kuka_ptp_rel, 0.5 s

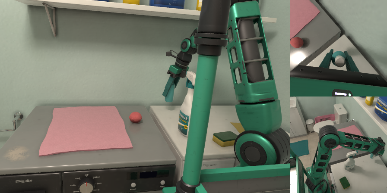R joints -28 18 -35 105 -33 39 -20, 857 44 962, 26 23 -94, 66 -75 0, 46. Camera -219 408 1266, 94 -21 -28, -20 -98 7

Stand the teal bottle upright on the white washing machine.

PTP_REL {A1 9.75, A2 2.25, A3 -2.50, A4 0.59, A5 -5.25, A6 -0.89, A7 -7.06}
GRIP(39.8)
